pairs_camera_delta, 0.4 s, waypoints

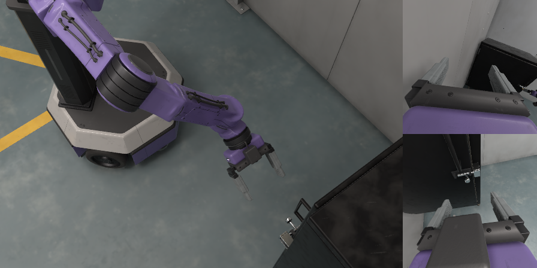R 157 125 1304, 48 83 28, -80 55 -23, 94. L 276 -765 1314, 84 51 -16, -53 74 -42, 94. Camera 1959, -2 -41 -91

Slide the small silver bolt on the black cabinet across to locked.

done
